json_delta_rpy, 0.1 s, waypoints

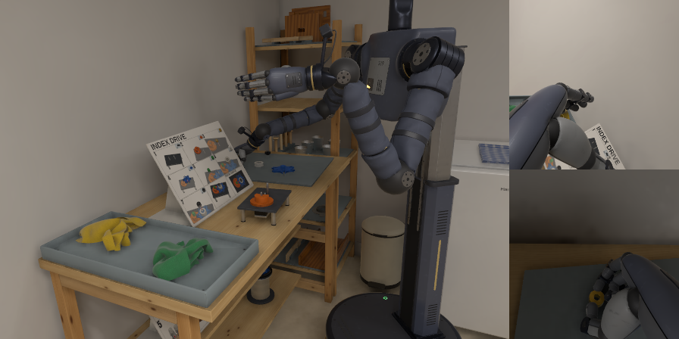R 543 -493 870, 38 18 -91, 42 -91 0, 8, tips 18 30 106, 18 62 108, 6 44 69, -10 40 61, -21 39 55. L 551 178 1308, 45 -89 -9, -89 -46 5, 96, tips 15 12 123, 21 -106 124, 4 -106 125, -13 -107 122, -28 -104 102. Base. Camera 750 1164 1375, -17 -94 -30, -98 19 -5

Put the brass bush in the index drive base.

{"right": {"position": {"x": -1.1, "y": 1.8, "z": 9.3}, "rotation": {"roll": -0.2, "pitch": -0.1, "yaw": 0.3}, "grip": 0.06, "thumb": {"thumb_x": -0.5, "thumb_y": 0.9, "thumb_z": -1.1}, "index": {"index_x": 0.4, "index_y": -2.8, "index_z": -1.0}, "middle": {"middle_x": 0.0, "middle_y": 0.0, "middle_z": -1.9}, "ring": {"ring_x": -0.1, "ring_y": 0.1, "ring_z": -0.4}, "little": {"little_x": 0.3, "little_y": 1.3, "little_z": -1.2}}, "left": {"position": {"x": -0.2, "y": 0.2, "z": 0.1}}, "base": {"forward": 0.2, "left": 0.0, "turn_left": 0.0}}
